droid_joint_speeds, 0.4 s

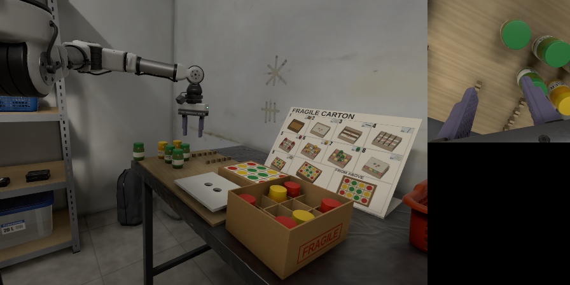R joints -70 102 95 98 79 84 115, 731 188 142, 0 0 -100, -62 78 0, 54. Torso joints 599. Base. Camera 300 -546 302, 58 79 -22, 81 -58 6

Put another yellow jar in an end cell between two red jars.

[-0.14, -0.08, 0.03, -0.42, 0.03, 0.05, 0.72, 0.51, 0.000, 0.000, 0.000, 0.000]
